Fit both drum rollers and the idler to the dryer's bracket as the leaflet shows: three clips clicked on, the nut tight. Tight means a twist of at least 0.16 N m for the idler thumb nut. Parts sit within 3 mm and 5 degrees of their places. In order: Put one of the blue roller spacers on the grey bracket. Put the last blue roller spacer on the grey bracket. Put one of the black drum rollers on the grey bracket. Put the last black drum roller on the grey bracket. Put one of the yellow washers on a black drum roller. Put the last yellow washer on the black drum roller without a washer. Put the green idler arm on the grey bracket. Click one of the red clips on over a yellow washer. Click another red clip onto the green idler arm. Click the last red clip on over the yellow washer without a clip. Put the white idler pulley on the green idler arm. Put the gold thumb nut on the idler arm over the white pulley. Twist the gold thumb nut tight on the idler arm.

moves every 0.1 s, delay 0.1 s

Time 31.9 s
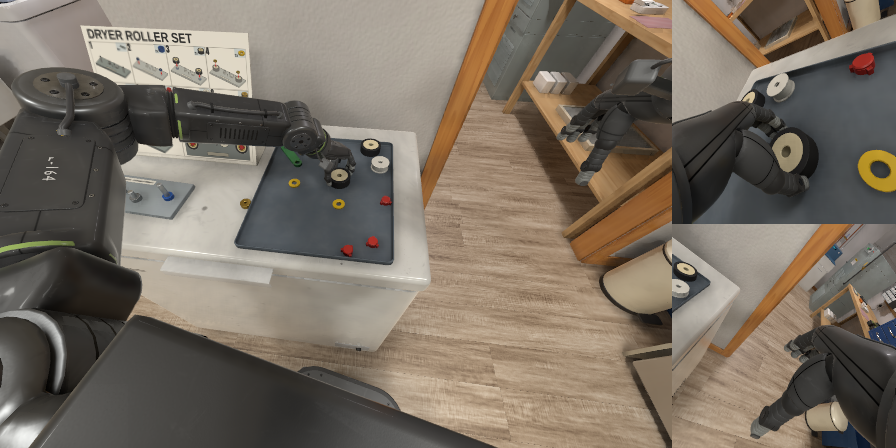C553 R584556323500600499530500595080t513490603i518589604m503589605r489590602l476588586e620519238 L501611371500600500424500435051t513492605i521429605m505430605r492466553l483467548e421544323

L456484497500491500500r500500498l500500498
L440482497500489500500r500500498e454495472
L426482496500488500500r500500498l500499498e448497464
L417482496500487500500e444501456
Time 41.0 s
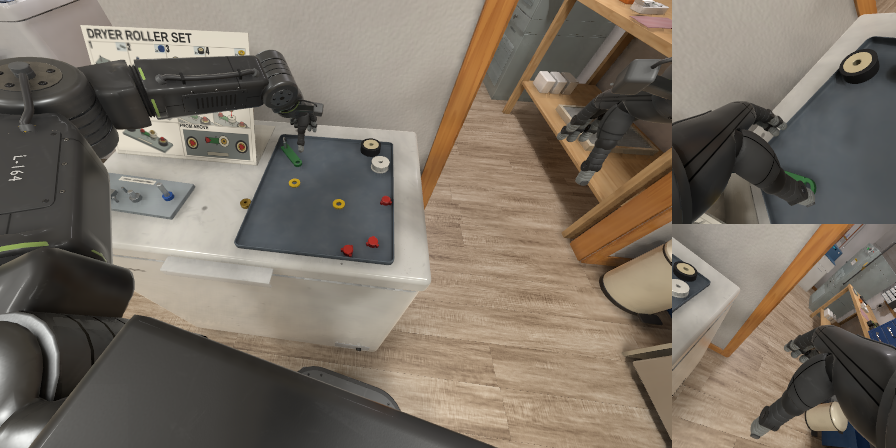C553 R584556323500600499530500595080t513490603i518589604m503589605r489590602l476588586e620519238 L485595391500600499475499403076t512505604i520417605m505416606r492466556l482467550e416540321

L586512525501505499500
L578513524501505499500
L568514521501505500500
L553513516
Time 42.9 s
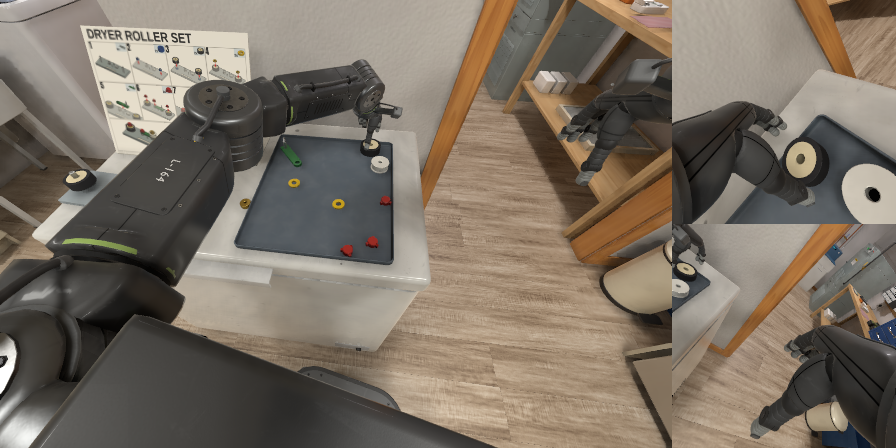C553 R584556323500600500530500595080t513490603i518589604m503589605r489590602l476588586e619519238 L524604403500600499467500406076t512505604i520417605m505416606r492466556l482467550e462550329

hold
L499501499
L500506497
L500510496
L500513496
L499512497
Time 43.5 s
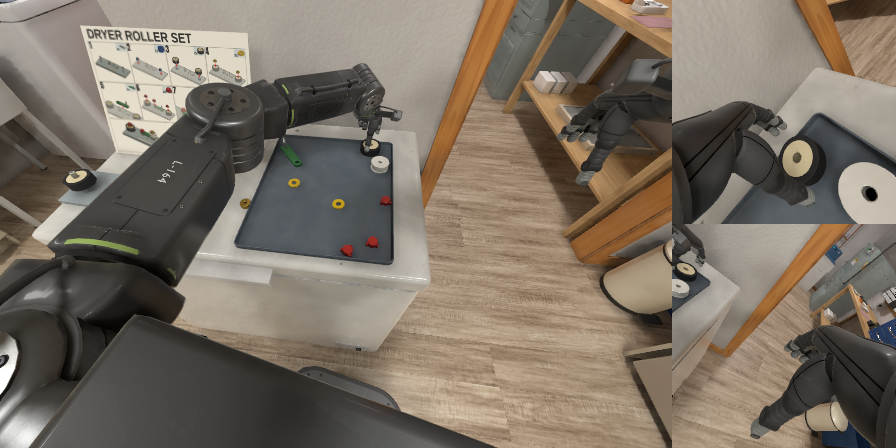C553 R584556323500600500530500595080t513490603i518589604m503589605r489590602l476588586e619519238 L525606403500600499466500406076t512505604i520417605m505416606r492466556l482467550e462550329

L499509496
L498505494
L497502491
L495500488e489493502
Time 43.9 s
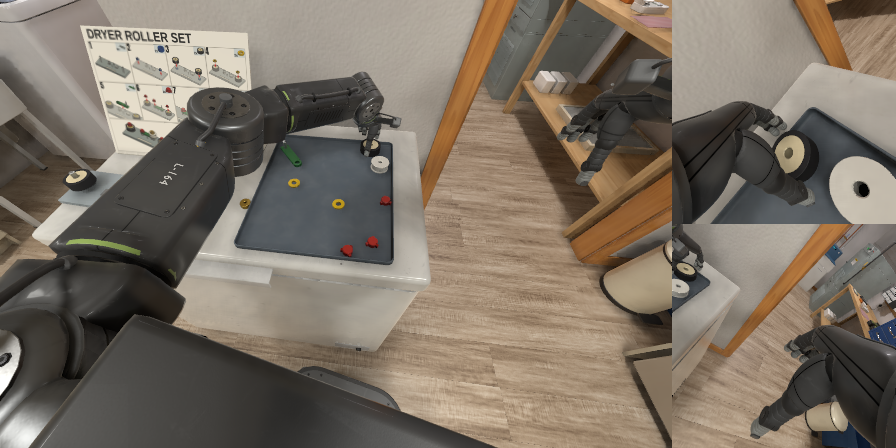C553 R584556323500600499530500595080t513490603i518589604m503589605r489590602l476588586e619519238 L525609402500600499466500406076t512505604i520417605m505416606r492466556l482467550e462552329

L494499487
L494499486
L495499488500500500500
L496501490
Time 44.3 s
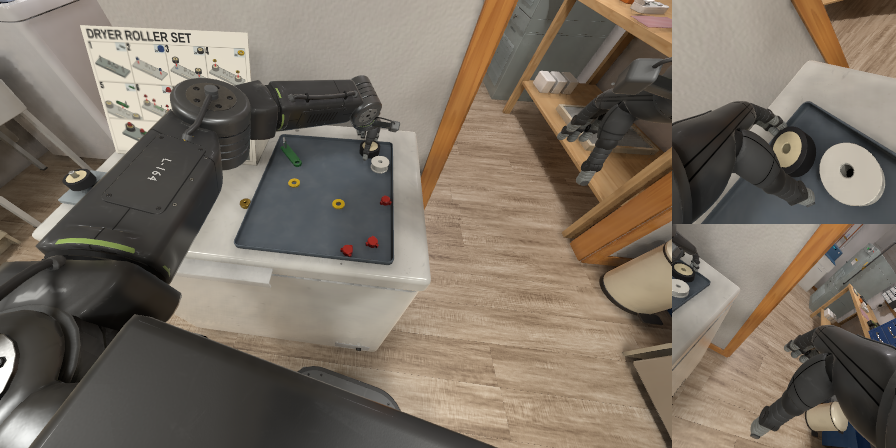C553 R584556323500600500530500595080t513490603i518589604m503589605r489590602l476588586e619519238 L523609398500600500467500406076t512505604i520417605m505416606r492466556l482467550e457549330

L497503493
L498504495t500496500i500502500m500499500
L498504497t500495500i500501500
L499504498t500495500
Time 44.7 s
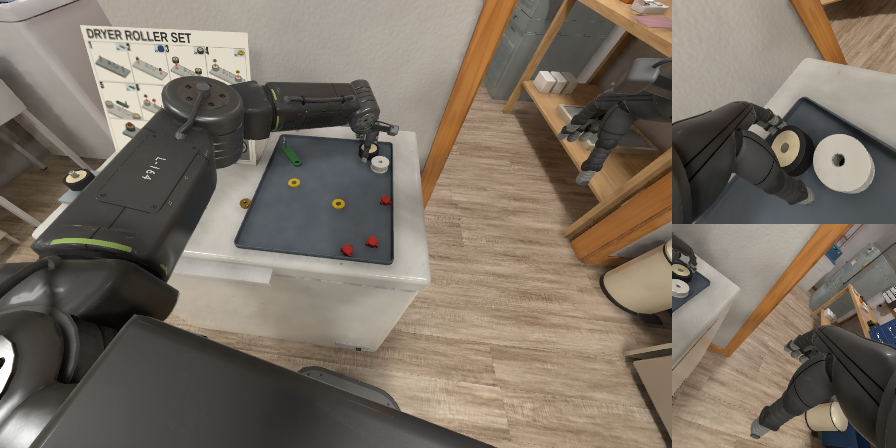C553 R584556323500600500530500595080t513490603i518589604m503589605r489590602l476588586e619519238 L523610396500600500467500406074t512502605i520417605m505416606r492466556l482467550e455549330

L499503498t500496500
Lt500495500
L499501499
Lt500495500
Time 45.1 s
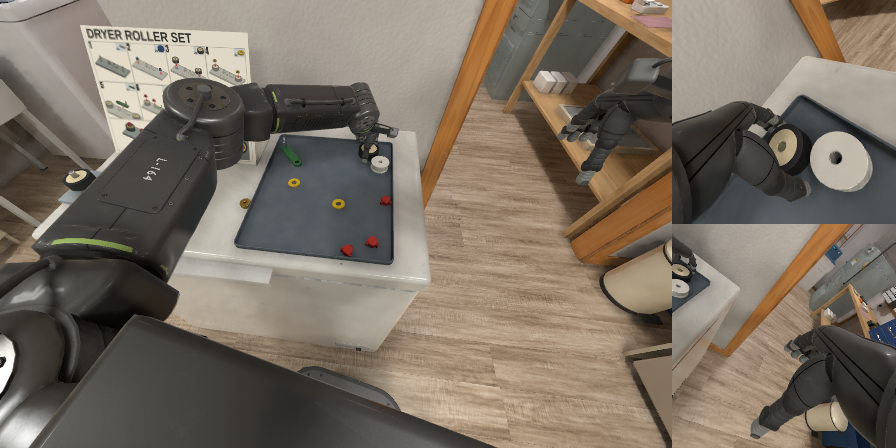C553 R584556323500600499530500595080t513490603i518589604m503589605r489590602l476588586e619519238 L523611396500600500467500406069t513497605i520417605m505415606r492466556l482467550e455549330

L499500499t500496500m500499500
Lt500496500
Lt500496500
Lt500496500
Lt500496500
Lt500497500
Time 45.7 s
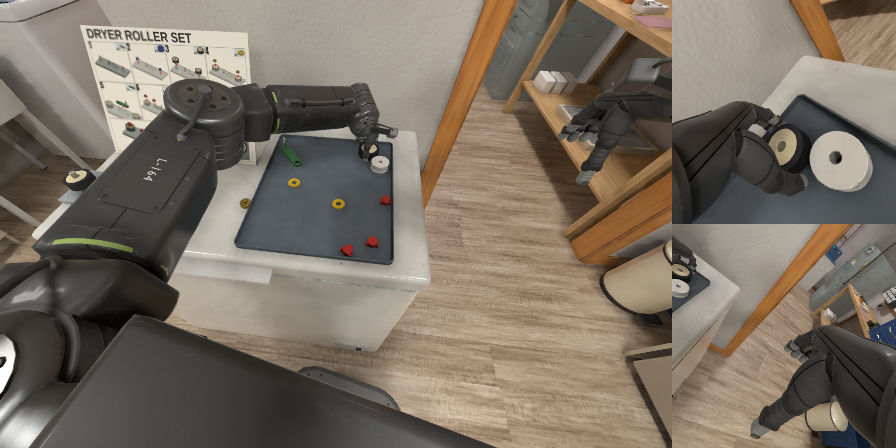C553 R584556323500600500530500595080t513490603i518589604m503589605r489590602l476588586e619519238 L523611396500600500467500406062t513490605i520417605m505414606r492466556l482467550e455550330

Lt500497500
hold
Lt500498500
Lt500498500
hold
Lt500498500
hold
Lt500498500
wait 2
L499497499t499498500
L499494499
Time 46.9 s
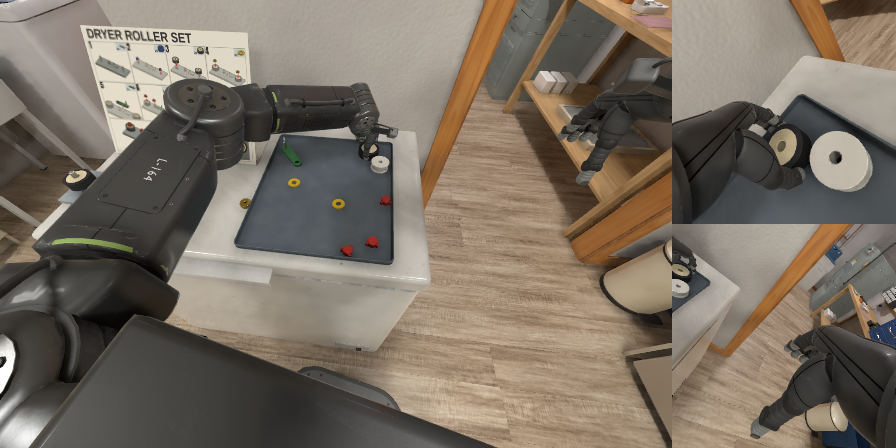C553 R584556323500600500530500595080t513490603i518589604m503589605r489590602l476588586e619519238 L523611396500600500467500406056t513484605i520417605m505414606r492466556l482467550e455550330

L499490499t500501500i500502501
L499485498t501490497i499508501m500506500r500500498l500500499
L499481498t502478494i499514502m500512500l500500498
L499483499t503472491i499516501m500515500r500500497l501500498
